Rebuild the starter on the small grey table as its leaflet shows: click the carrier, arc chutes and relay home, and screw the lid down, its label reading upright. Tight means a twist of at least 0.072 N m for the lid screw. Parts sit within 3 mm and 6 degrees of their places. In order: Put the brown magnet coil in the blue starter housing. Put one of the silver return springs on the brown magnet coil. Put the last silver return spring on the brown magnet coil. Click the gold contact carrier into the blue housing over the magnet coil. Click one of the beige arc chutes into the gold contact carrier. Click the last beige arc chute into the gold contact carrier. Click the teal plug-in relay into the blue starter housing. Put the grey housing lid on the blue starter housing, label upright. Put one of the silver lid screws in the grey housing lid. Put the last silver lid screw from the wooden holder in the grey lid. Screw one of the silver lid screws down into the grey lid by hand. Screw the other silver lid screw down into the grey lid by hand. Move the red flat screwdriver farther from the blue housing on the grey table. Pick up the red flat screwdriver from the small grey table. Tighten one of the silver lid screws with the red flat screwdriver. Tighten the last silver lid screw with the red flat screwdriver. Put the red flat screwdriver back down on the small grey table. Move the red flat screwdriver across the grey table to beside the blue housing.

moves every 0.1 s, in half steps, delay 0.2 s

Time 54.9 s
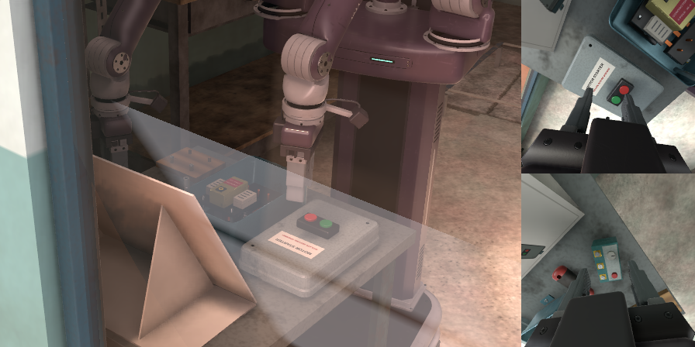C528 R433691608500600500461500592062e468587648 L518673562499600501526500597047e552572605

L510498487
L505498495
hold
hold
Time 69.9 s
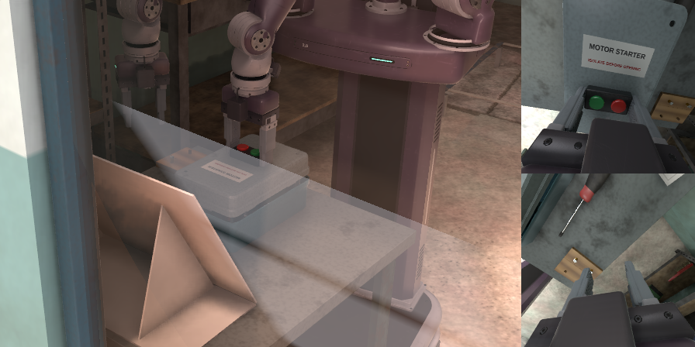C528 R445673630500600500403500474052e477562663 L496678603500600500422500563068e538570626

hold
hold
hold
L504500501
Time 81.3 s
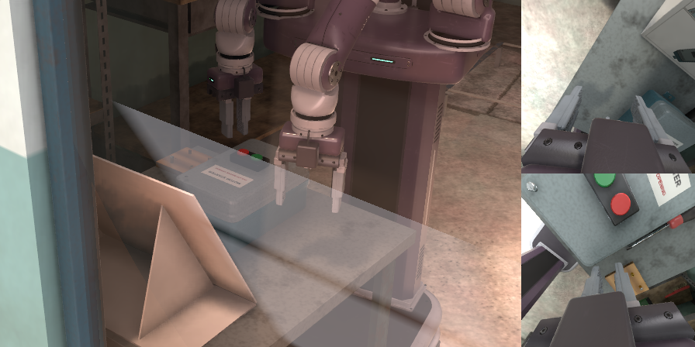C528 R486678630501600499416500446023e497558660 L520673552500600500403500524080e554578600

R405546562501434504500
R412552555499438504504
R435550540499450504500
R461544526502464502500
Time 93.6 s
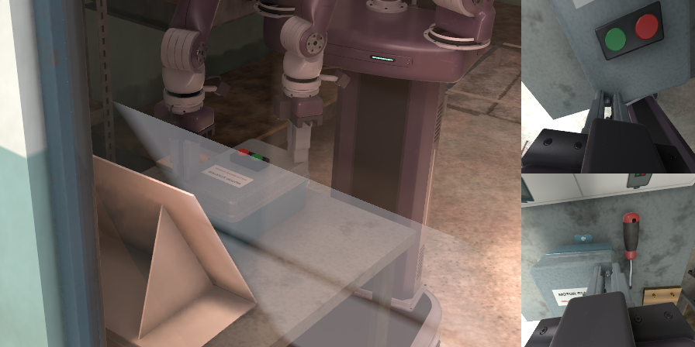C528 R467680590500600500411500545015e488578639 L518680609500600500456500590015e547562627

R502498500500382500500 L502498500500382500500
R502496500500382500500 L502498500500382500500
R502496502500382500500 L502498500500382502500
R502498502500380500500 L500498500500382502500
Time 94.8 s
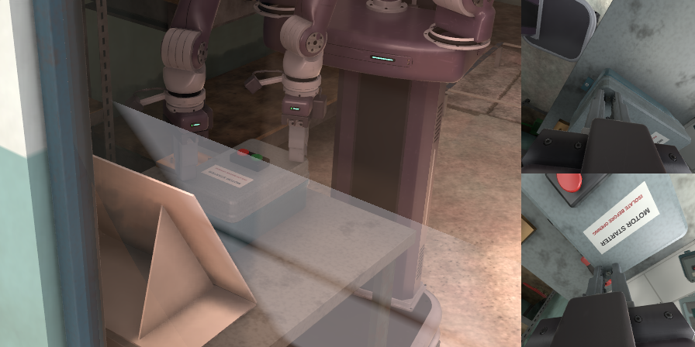C528 R468679590499600500559501419015e488578639 L518680609500600500496500400015e547561627

hold
L502498502498500500500
hold
L502498502500500500500
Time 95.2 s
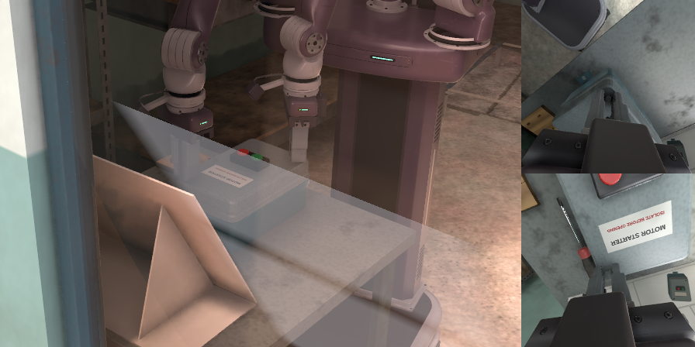C528 R468679589499600500569501427015e488578639 L518680609500600500507500400015e547562627

R502498502500500500485 L502498500500500500485
hold
hold
hold
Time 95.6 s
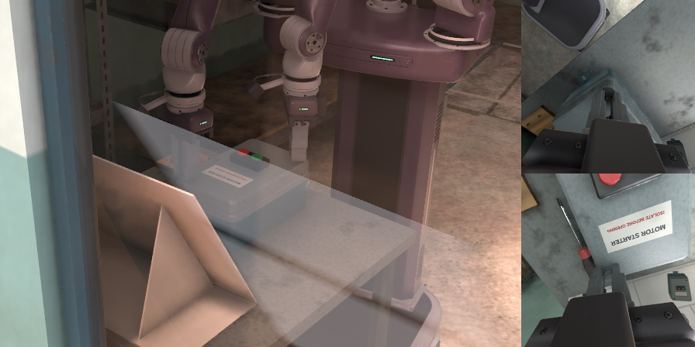C528 R468679590500600500569501427008e488578639 L518680609500600500508500400008e547562627

R502498502500526500500 L502498502500526500500
R502498502498572500500 L502498502500572500500
R502498502498606500500 L502498502500604500500
R502498502500618500500 L502498502500616500500
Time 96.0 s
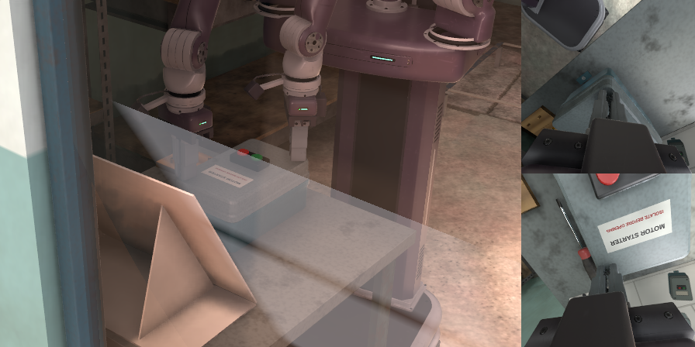C528 R468679590500600500564501423008e488578639 L518680609500600499501499400008e547562627

R502498502502618500500 L502498502502616500500
R502498502500618500500 L502498500502618500500
R502498500500618500500 L500498500500618500500
R502498500500618500500 L500498500500618500500
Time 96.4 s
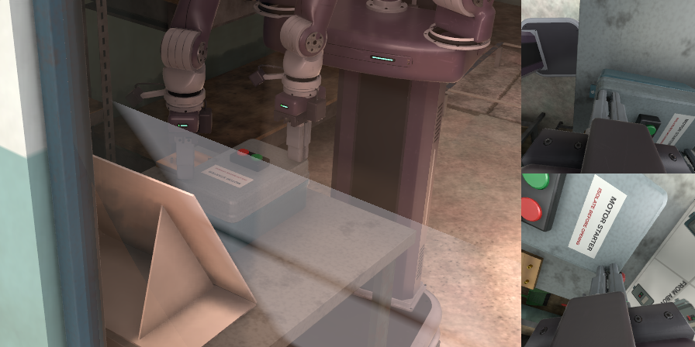C528 R468680590500600500489500401008e488577639 L518680609500600500430500429008e547562627

R502498500500620500500 L500498500500618500500
R500498500498620500500 L498498500500618502500
R500498500498620500500 L498498500500618502500
R500498500500618500500 L498498500500618502500
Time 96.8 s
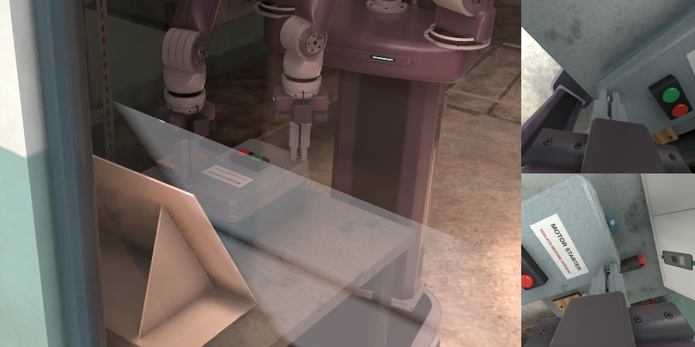C528 R468680590500600500418500443008e488578639 L518680609500600500400500506008e547562627

R500498500500618500500 L498498500498618500500
R500498500498618500500 L496498499498618500500
R500498500498620500500 L496498501500618502500
R500498500498620500500 L496498501500618502500
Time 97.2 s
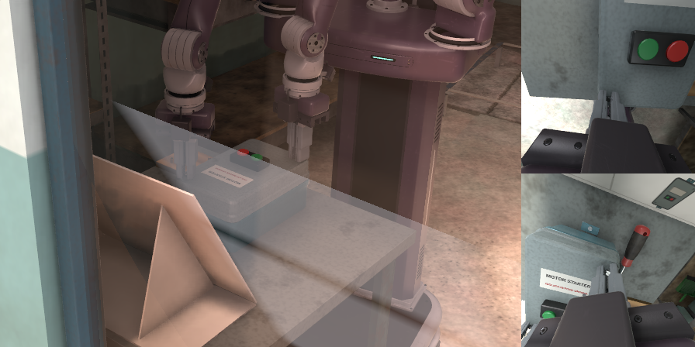C528 R468680590500600501406500535008e488578639 L519680609500600500447500585008e547562627

R500498500498618500500 L496498501500616502500
R500498500498618500500 L496498501500616502500
R500498502498618500500e502506502 L496498501500618502500
R500498502500618500500 L496498501500618500500
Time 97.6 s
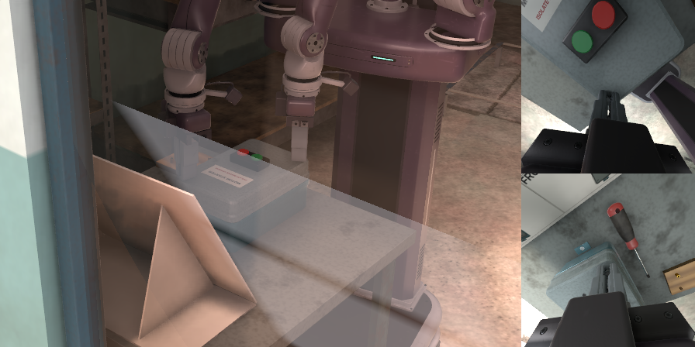C528 R468680590500600500455500589008e488578639 L519680609500600500518500598008e547562627

R500498502500620500500 L497498504500618502500
R500498502500620502500 L497498504500618502500
R500498502500620502500 L497498504500618502500
R500498502498618500500 L499498504500618500500
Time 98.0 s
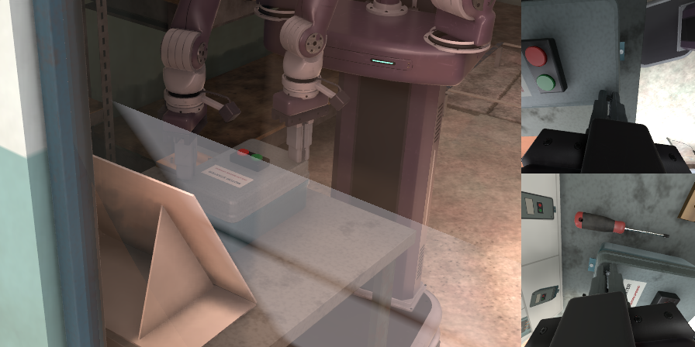C528 R468680590500600500538500593008e488578639 L519680609501600501586499552008e548562628

R500500502498618500500 L499498504500618500500
R499500504500620500500 L499498504500620500500
R499500504500594500514 L499498504500594500515
R499500504500548502507 L499498504502548500507
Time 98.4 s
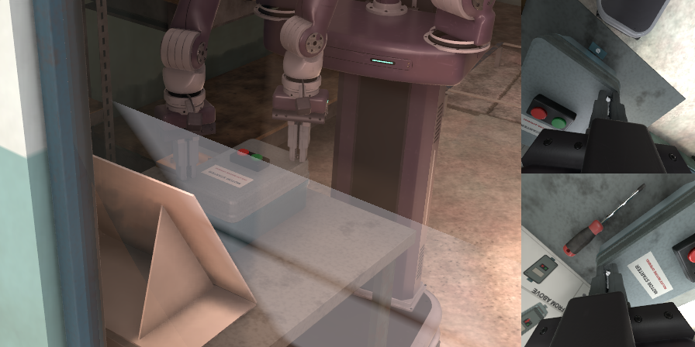C528 R468680590500600500598500522008e488578639 L518680609501600500592499460008e548562628

R500498502
hold
hold
hold
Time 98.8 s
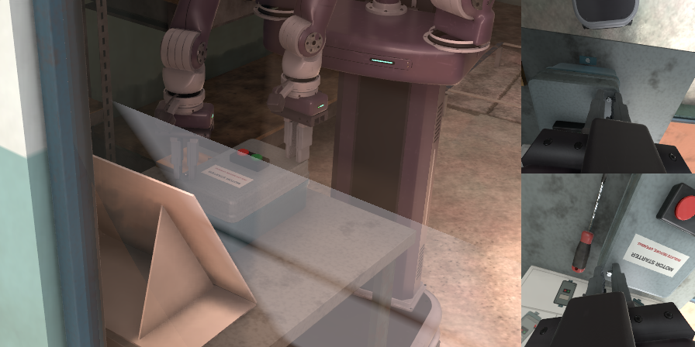C528 R467680590500600499599500489015e488578639 L518680609501600500574500433015e548562628

R502498502500474500500 L502498500500474502500
R502498502500430500500 L502498500498430502500
R502498500500396500500 L502498502500396500500
R502498500500382500500 L502498502500384500500
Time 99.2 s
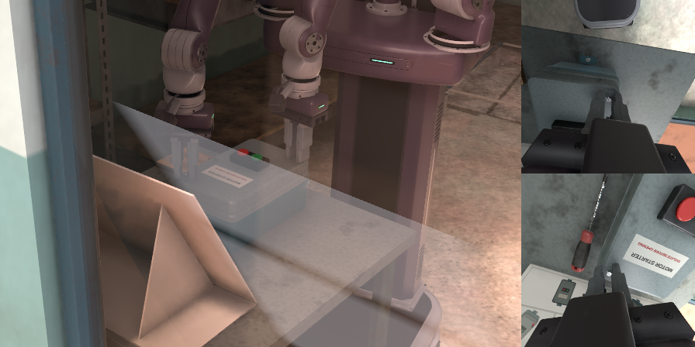C528 R468680590500600500600500496015e488578639 L518680609500600500578500438015e548562628

R502498502500380500500 L502500502500382500500
R502498502500382500500 L502500502500382500500
R502498500500382500500 L502498502500382500500
R502498500500382500500 L502498500500382500500
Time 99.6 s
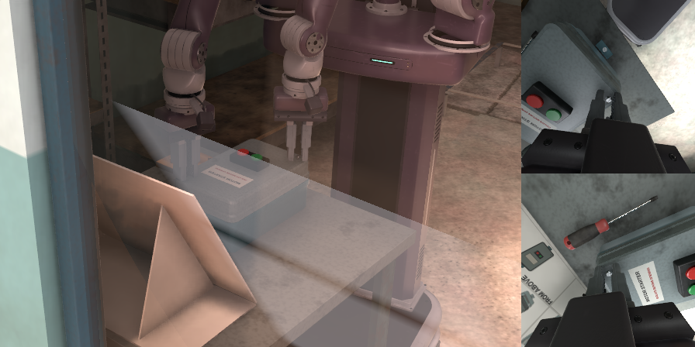C528 R468680590500600499572500569015e488578639 L518680609500600500599500512015e548562628

R502498500500382500500 L502498500500382500500
R502498502500380500500 L502498500500382500500
R500498502500380500500 L500498502500382500500
R500498502500380502500 L500500502500382500500
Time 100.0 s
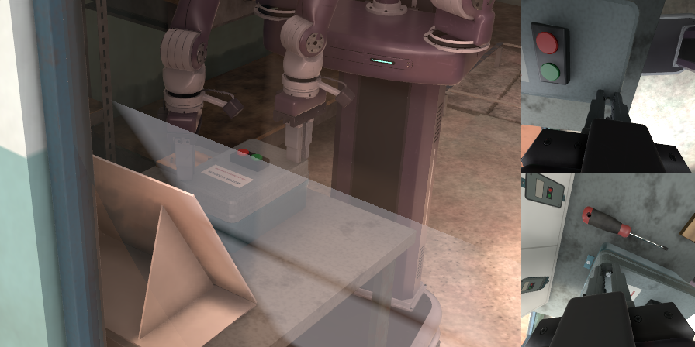C528 R468680590500600500496501600015e488578639 L518680609500600500556500583015e548562628

R500498500500382502500 L502500502500382500500
R502498500500380500500 L502500500502382500500
R502498500502380500500 L502498500500382500500
R502498502500382500500 L502498500500384500500
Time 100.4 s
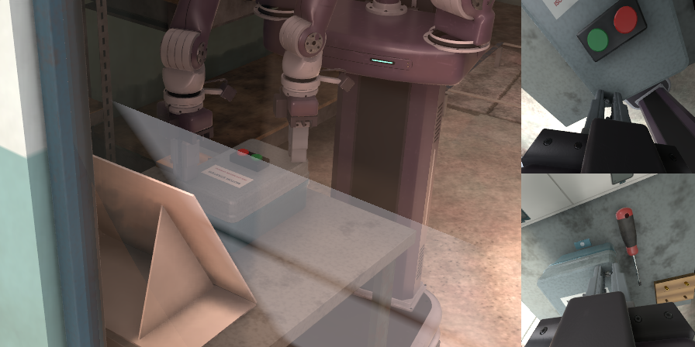C528 R467680590500600499422500563015e488578639 L518680609500600500476500597015e548563628

R502498502500380500500 L502498502500382500500
R502498502500380500500 L502498500500382502500
R502498500500380502500 L502498500500382502500
R502498500500380502500 L502500500500382500500
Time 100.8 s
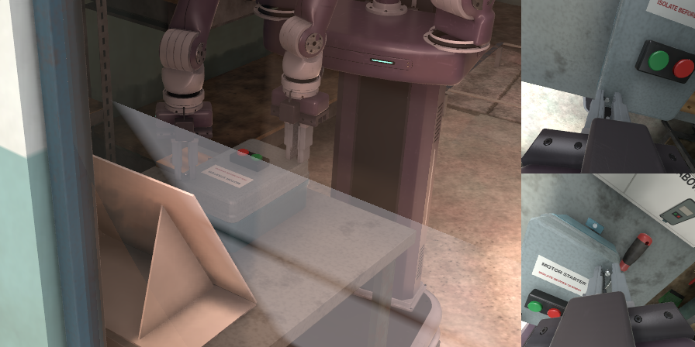C528 R467680590501600500404501471015e488578639 L518680609500600500407500536015e548563628

R502498502500380500500 L502498502500380500500
R502498502500382500500 L502498502500382500500
R502498500500382500500 L502498502500382500500
R502498500500382500500 L502498500500382500500
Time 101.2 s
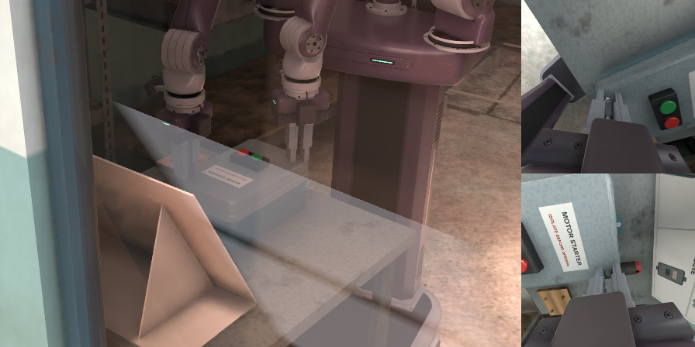C528 R467680590500600500460500408015e488578639 L518680609500600500412500453015e548563628

R502498502500382500500 L502498500500382500500
R502498502500382500500 L502498500500382500500
R502498502500408500500 L502498502498408500500
R502498500498452500500 L502498502498454500500
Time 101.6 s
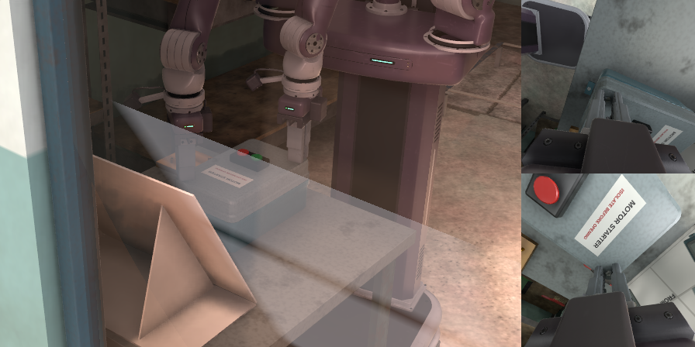C528 R468680590500600501542501409015e488578639 L518680609500600500477500403015e549563628

hold
hold
R502498502500500500500
hold
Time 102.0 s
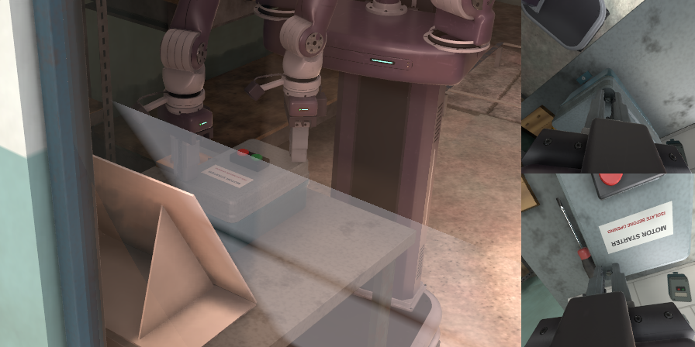C528 R468680590500600500569500427015e488578639 L518680609501600500507500400015e548563628

hold
R502498502500500502485 L502498502500500500485
hold
hold
hold
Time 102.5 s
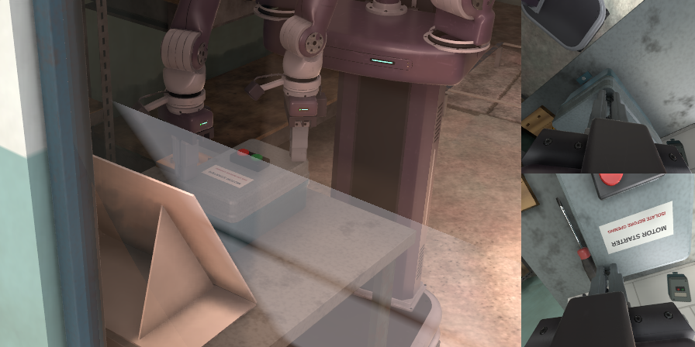C528 R468680590499600500569500428008e488578639 L518680609501600500507500400008e548563628

R502498502500526500500 L502498502500524500500
R502496502500572500500 L502498502500570500500
R502496502500606500500 L500498502500604500500
R500496502500618500500 L500498502500616500500
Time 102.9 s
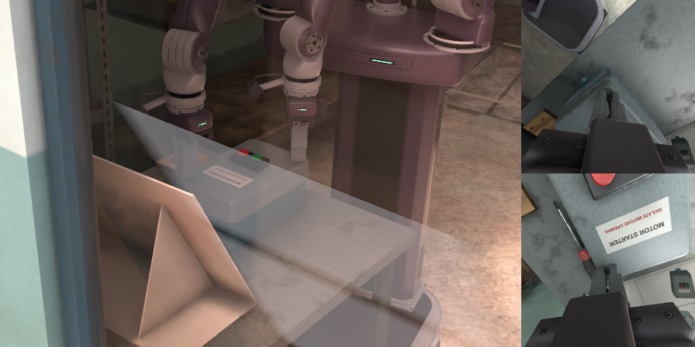C528 R468680590499600500551500414008e488578639 L518680609501600499485500401008e549563628

R500496502500620500500 L500498502502618500500
R500496502500618500500 L500498500502618500500
R502496502500618500500 L500498500500618500500
R502496502500620500500 L500498500500618502500
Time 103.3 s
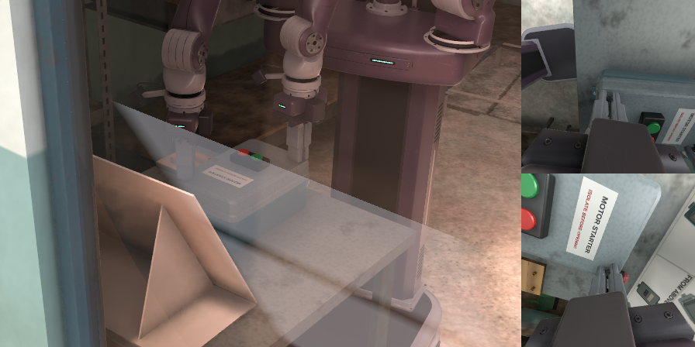C528 R468680590500600500469500405008e488578639 L518680609500600500417500445008e548563628

R502496502500620500500 L500498500500618502500
R502496500500618500500 L498498500500618500500
R500496500500620500500 L498498500498618500500
R500496500500620500500 L498498500500618502500
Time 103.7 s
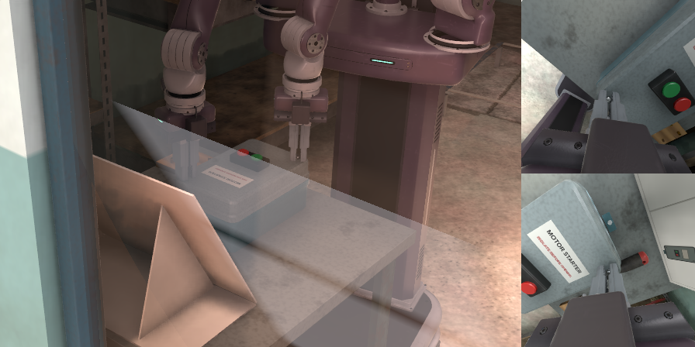C528 R468680590500600500412500452008e488578639 L518680609500600500401500516008e549563628

R500496500498620500500 L498498500500618502500
R502496500498618500500 L498498500500618502500
R500496500500618500500 L498498500500616502500
R500496500500620500500 L498498502500618502500
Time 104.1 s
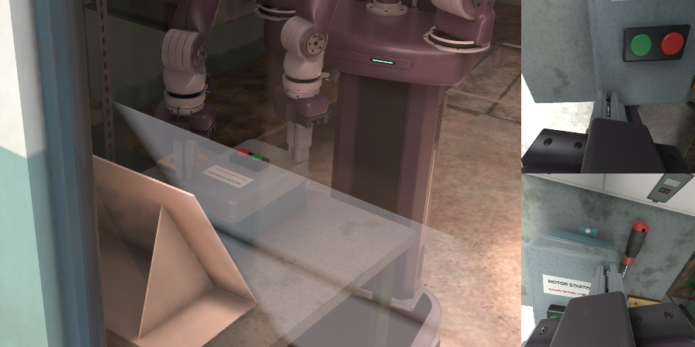C528 R468680590500600500410500544008e488578639 L519680609500600501456499590008e549563628

R500496500498618502500 L498498502498618502500
R500496500498620502500 L498498502498618502500
R500496500498620500500 L498498502500618500500
R500496502498620500500 L498496502500618500500
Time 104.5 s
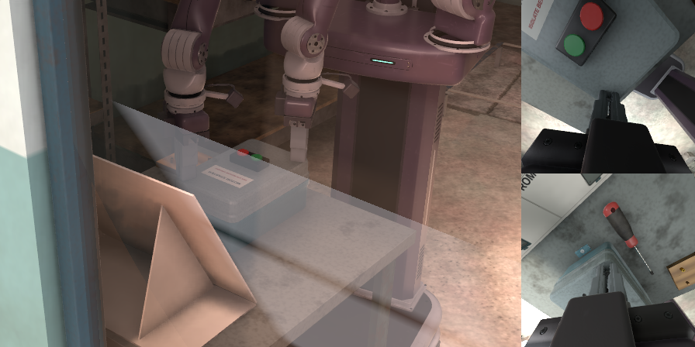C528 R468680590500600500464500593008e488578639 L519680609500600500528500596008e549563628

R500496502500618500500 L498496502500618502500
R500496502500618500500 L498496502500618502500
R500496502500618502500 L498496502500618502500
R500496502500620502500 L500496502500618502500
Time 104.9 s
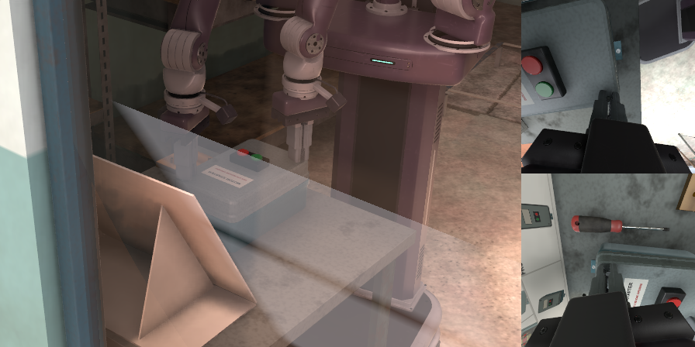C528 R468680590500600500548500588008e488578639 L518680609501600501591499542008e549563628

R500496502500620502500 L500496502500618502500
R500496502498620500500 L500496502500618502500
R500496502498594500514 L500496502500592502514
R500496502500548502507 L500496502500546500507
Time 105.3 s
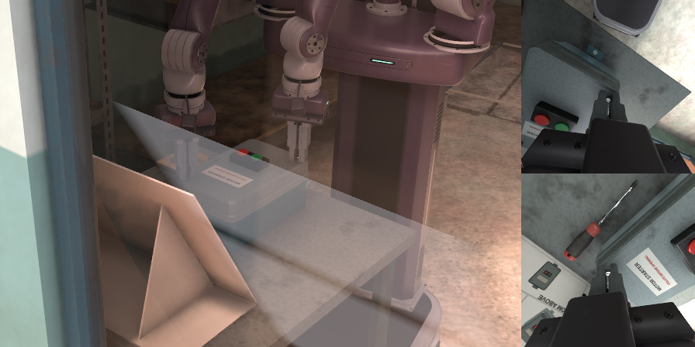C528 R468680590500600500599500510008e488578639 L518680609501600500587500450008e549563628

hold
L502500502500502500500
R502500500500472500500 L502500500500474502500
R504500501500428500500 L502500502500428500500
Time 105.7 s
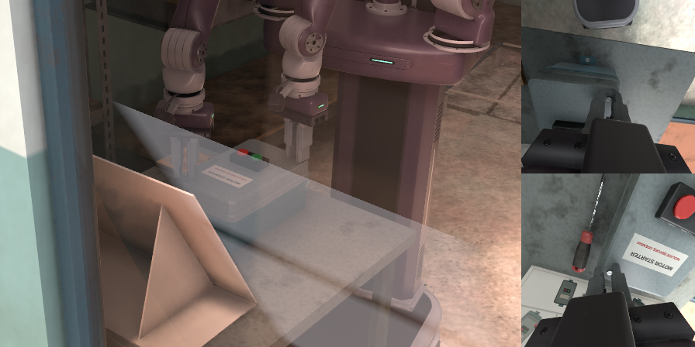C528 R467680590499600500599501489015e488578639 L518680609501600500574500433015e549563628

R504498503500394500500 L502498502500394500500
R502498502500382500500 L502498502500384500500
R500498502500380500500 L502498500500382500500
R502498502500382500500 L502498500500382500500
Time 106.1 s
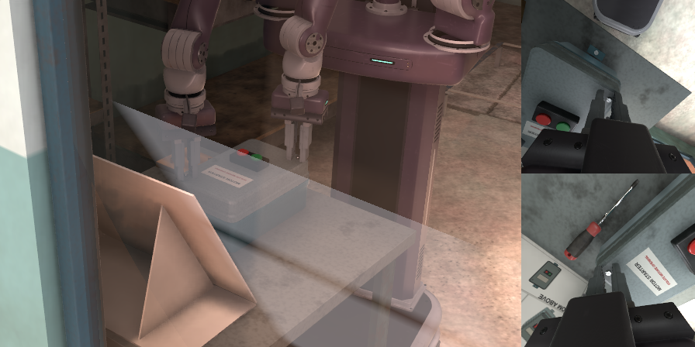C528 R468680590500600500591500542015e488578639 L518680609500600500598500481015e549563628

R502498502500382500500 L502498500500382500500
R502498502500380500500 L502498502500382500500
R502498502500380500500 L502500502500382500500
R502496502502382500500 L502500502500384500500
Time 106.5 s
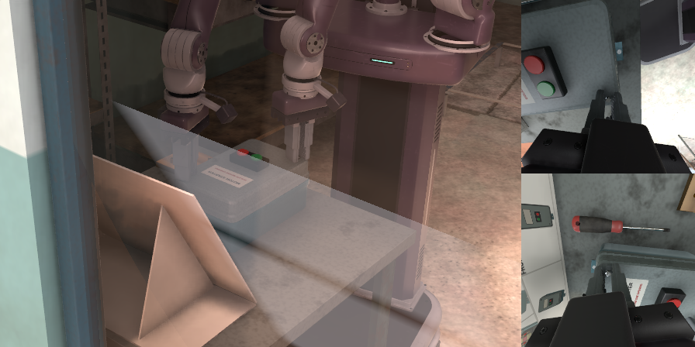C528 R468680590500600499527501596015e488578639 L518680609500600501579500561015e549563628

R502496500502382500500 L502498500500382500500
R500498500500382500500 L502498500500382500500
R500498502500380500500 L502498500500382500500
R502498502500380500500 L502498502500382500500
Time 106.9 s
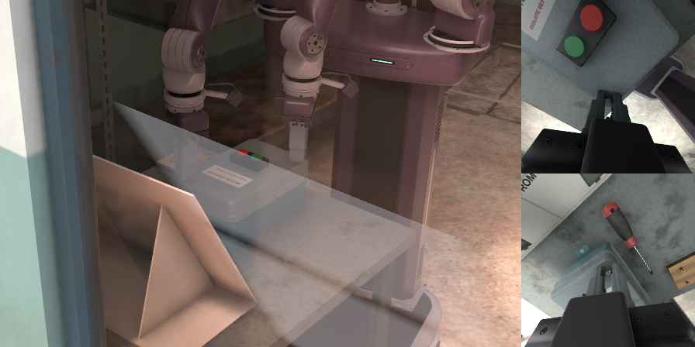C528 R468680590500600500437500578015e488578639 L518680609499600500496500600015e549563628

R504498501500382500500 L502498502500382500500
R502498500500382500500 L502498502502382500500
R502498500500380500500 L502498500502382500500
R502498500500380500500 L502498500500382500500
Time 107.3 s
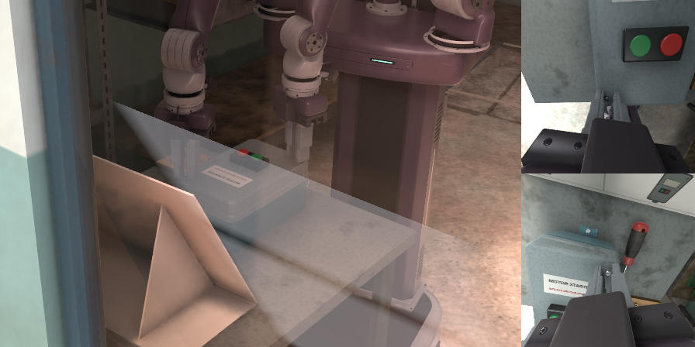C528 R468680590500600500401500514015e488578639 L518680609500600500430500571015e549563628

R502498500500380500500 L500498502500382500500
R500498500500380502500 L500498502500382500500
R500498502500380502500 L500498502500382500500
R502498502500382500500 L502500502500382500500
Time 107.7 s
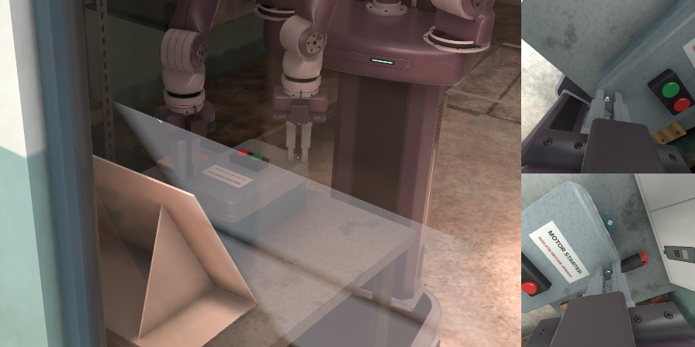C528 R468680589500600500433500426015e488578639 L518680609500600500401500484015e549563628

R502498502500382500500 L502500502500382500500
R502498502500380500500 L502500500498380500500
R502498502500380500500 L502498500498382500500
R502496500500382500500 L502498502500384500500
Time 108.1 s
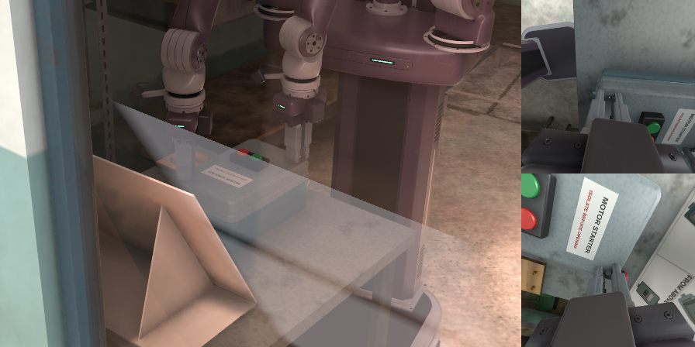C528 R468680590500600500501500400015e488578639 L518680609500600500439500421015e549563628

R502498500500408500500 L502498502500408502500
R502498500500452500500 L502498500500452502500
hold
hold
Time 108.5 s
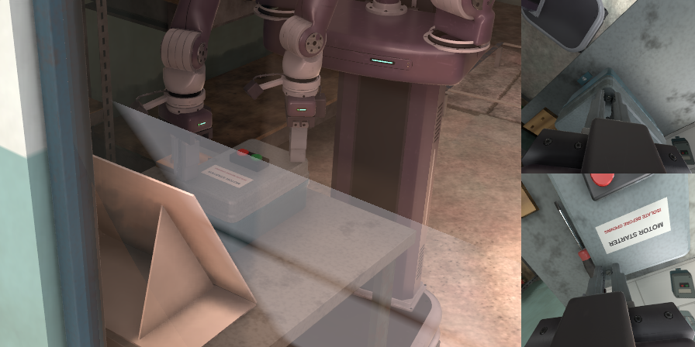C528 R468680590500600501568501427015e488578639 L518680609500600500508500400015e549563628

hold
R500498502498500500485 L500498502500500500485
hold
hold
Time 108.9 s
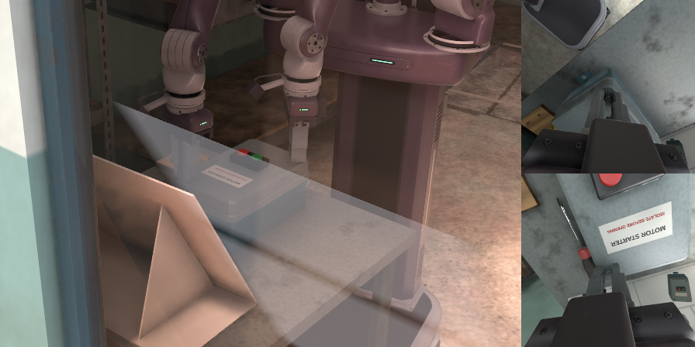C528 R468680590500600500569500427012e488578639 L518680609500600500508500400012e549563628

hold
R502498502500526500500 L502500502500526500500
R502498502500572500500 L502500502500572500500
R502498502500606500500 L502500502500606500500
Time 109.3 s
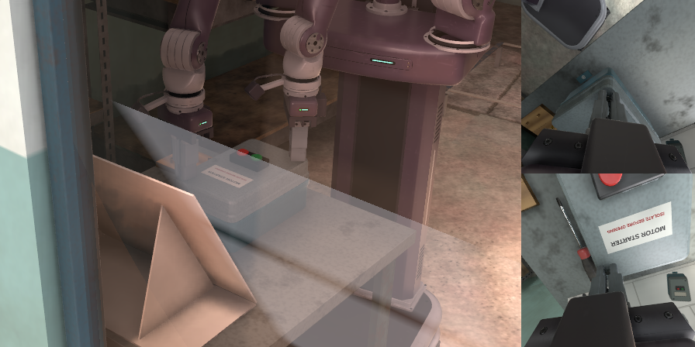C528 R468680590500600500568500427008e488578639 L518680609500600500507500400008e549563628

R502498502500616500500 L502500502500616500500
R502498502502618500500 L500500502500616500500
R502498502502620500500 L500500500500618500500
R502498502500618500500 L500500500500616500500
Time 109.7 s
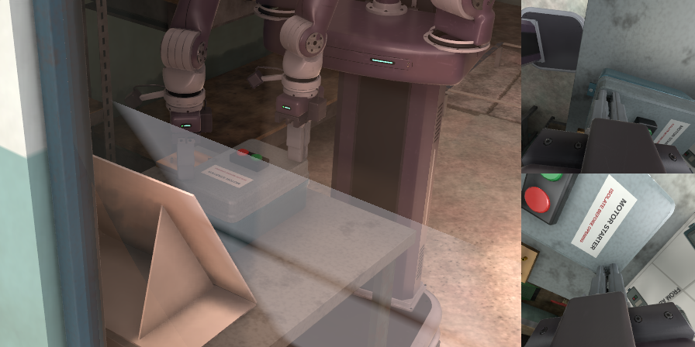C528 R468680590500600500500500400008e488577639 L518680609500600500438500422008e549563628

R502498502500620500500 L500500500500618502500
R500498502500620500500 L500500500500618502500
R500498502500620500500 L498500500500618500500
R500498502500618500500 L498498500498618500500
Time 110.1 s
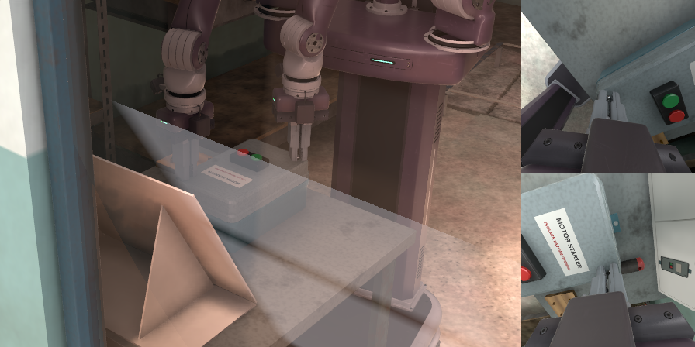C528 R468680590500600500424500434008e488578639 L518680609500600500400500495008e549563628

R500496502498618500500 L496498499500618502500
R500498502498620500500 L496498499500618502500
R500498502500620500500 L496498499500618502500
R500498502500620500500 L496498499498618502500
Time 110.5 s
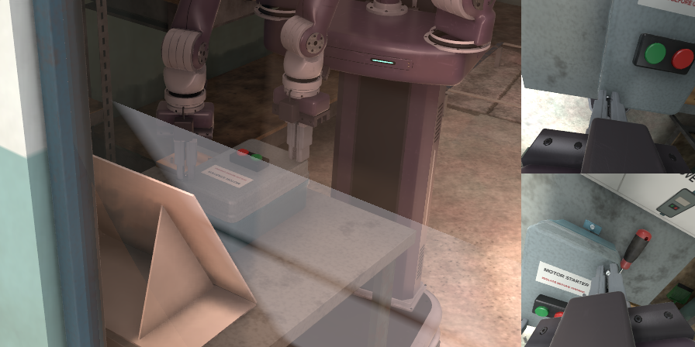C528 R468680590500600500401500514008e488578639 L519680609500600501430500571008e549563628

R500498502498618500500 L496498499500618502500
R500498500498618500500 L496498501500618502500
R500498500500620500500 L496498501500618502500
R500498500500618500500 L495498503500618502500
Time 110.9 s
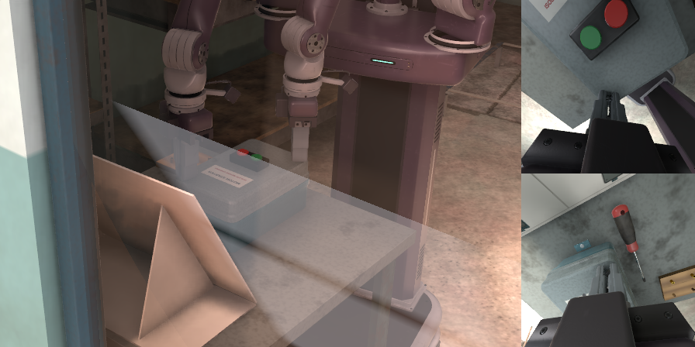C528 R468680590500600500446500584008e488578639 L519680609500600501508499600008e549563628

R498498502498620500500 L495498503500618502500
R498498502498618500500 L495498503500618502500
R498498502498620502500 L495498505500618502500
R498498502500618502500 L495498505500618502500
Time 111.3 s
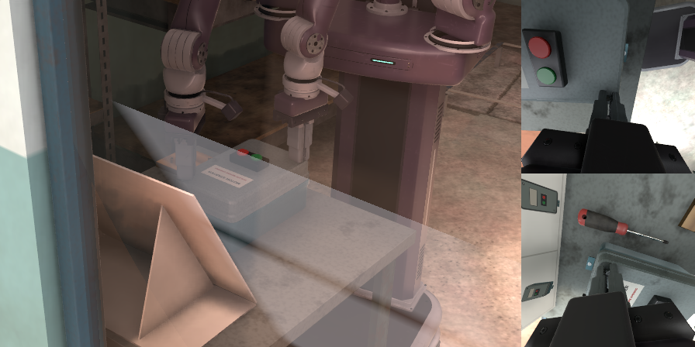C528 R468680590500600500528500596008e488578639 L519680609500600501580499561008e549563628

R498498502500620502500 L497498506500618500500
R498498502498618500500 L497498506500618500500
R498498502498618500500 L497498506502618500500
R500498502500594502514 L499498506502594500514
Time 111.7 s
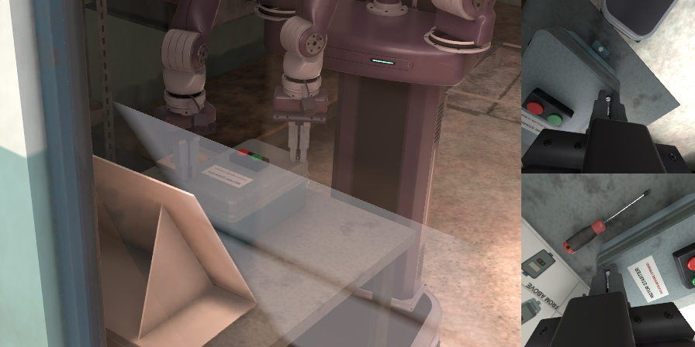C528 R468680590500600500591500542008e488578639 L518680609501600500598499480008e549563628

R500498502500548502507 L499498504502548502507
R500498502500514500500
R500498502500502500500
R502498502 L502498500500498500500
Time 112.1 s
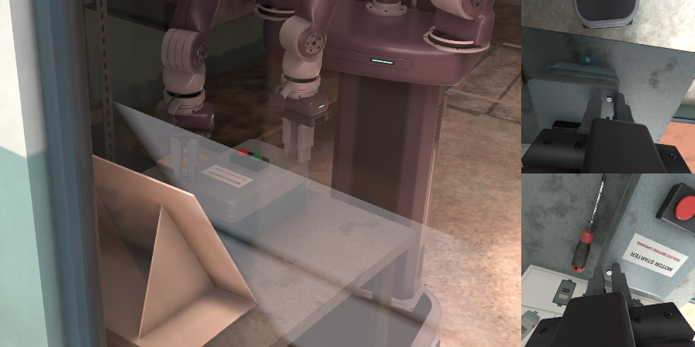C528 R467680590500600500599500489015e488578639 L518680609500600500574500433022e549563628

hold
L502498502
hold
R502498500500474500500 L502498502500474500500
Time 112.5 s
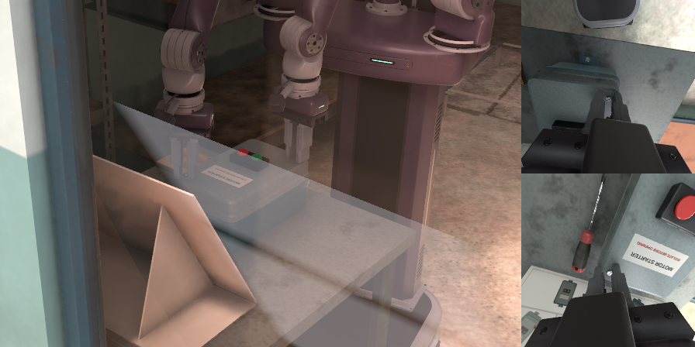C528 R467680590500600500599500489015e488577639 L518680609500600500575500433015e549563628

R502498500500428500500 L502498500500430500500
R502498500500394500500 L502498500500396500500
R502498502500382500500 L502500500500384500500
R502498502500380500500 L502500502500382500500
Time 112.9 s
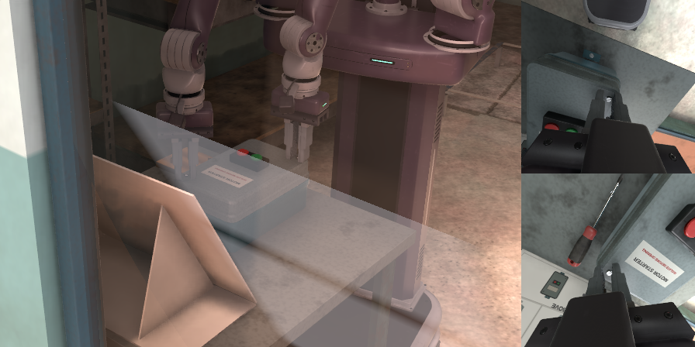C528 R468680590500600500598500522015e488578639 L518680609500600500592500460015e549563628

R502498500500380500500 L502498502500380500500
R502498500500380500500 L502498502500380500500
R502498500500380500500 L500498500500382500500
R502498502500382500500 L500498500500382500500
